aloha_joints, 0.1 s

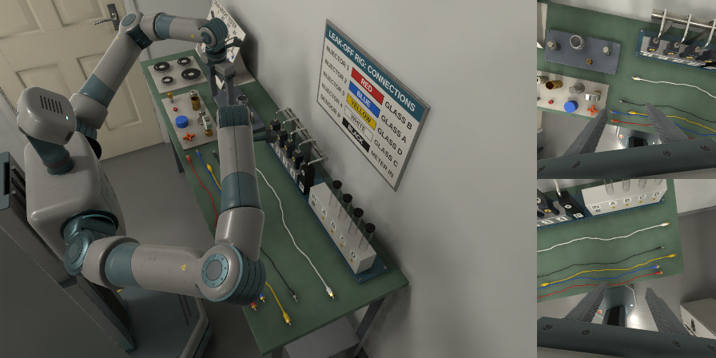R joints 125 45 -91 114 -59 103 -88, 473 -226 325, 1 -3 -100, -34 -94 2, 81. L joints 118 42 -95 99 -69 102 -102, 579 246 289, 2 3 -100, 34 -94 -3, 81. Torso joints 680. Base. Camera 276 -831 1129, 27 59 -76, 91 -42 -1
[2.064, 0.729, -1.655, 1.720, -1.201, 1.775, -1.786, 0.63, 2.180, 0.788, -1.584, 1.987, -1.026, 1.790, -1.544, 0.63, 0.680, 0.000, 0.000, 0.000]

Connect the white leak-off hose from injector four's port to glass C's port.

[2.018, 0.712, -1.712, 1.749, -1.259, 1.687, -1.559, 0.54, 2.125, 0.864, -1.679, 1.984, -1.157, 1.748, -1.448, 0.54, 0.680, 0.000, 0.000, 0.000]
